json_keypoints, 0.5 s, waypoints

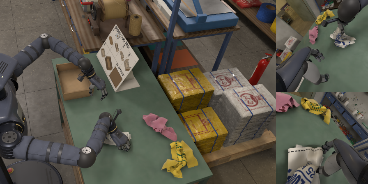R 619 -198 858, 6 1 -100, 57 -82 3, 48, tips 15 16 124, 23 78 126, 7 79 126, -10 40 66, -21 39 60. L 547 94 1003, -13 -3 -99, -81 57 9, 50, tips 15 -14 124, 24 -80 126, 6 -80 125, -10 -40 66, -21 -39 60. Base. Camera 226 -1037 2270, 33 62 -72, 93 -36 11
{"right": {"points": [611.7, -199.2, 978.2, 599.9, -170.2, 857.5, 638.3, -226.0, 859.4], "thumb": [14.9, 15.7, 124.1], "index": [23.2, 78.4, 125.6], "middle": [6.7, 78.6, 125.6], "ring": [-9.9, 40.3, 66.1], "little": [-21.5, 38.9, 59.7]}, "left": {"points": [562.4, 97.2, 1122.2, 518.8, 114.0, 1006.2, 576.0, 73.8, 1000.1], "thumb": [14.9, -14.4, 124.1], "index": [24.1, -79.6, 125.6], "middle": [6.3, -79.5, 125.4], "ring": [-9.7, -40.2, 66.3], "little": [-21.2, -38.9, 59.7]}, "base": [0.0, 0.0, 0.000]}

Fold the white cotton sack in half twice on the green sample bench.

{"right": {"points": [616.0, -206.6, 973.4, 599.9, -171.0, 854.9, 638.6, -227.2, 852.4], "thumb": [15.0, 15.3, 124.3], "index": [23.3, 78.2, 125.6], "middle": [5.7, 78.4, 125.5], "ring": [-9.9, 40.7, 66.0], "little": [-20.9, 38.7, 59.3]}, "left": {"points": [563.1, 96.9, 1122.0, 519.3, 113.8, 1006.1, 576.7, 73.4, 999.9], "thumb": [14.8, -14.5, 124.1], "index": [24.0, -79.2, 125.4], "middle": [6.0, -79.5, 124.9], "ring": [-9.7, -40.2, 66.4], "little": [-20.9, -38.8, 59.1]}}
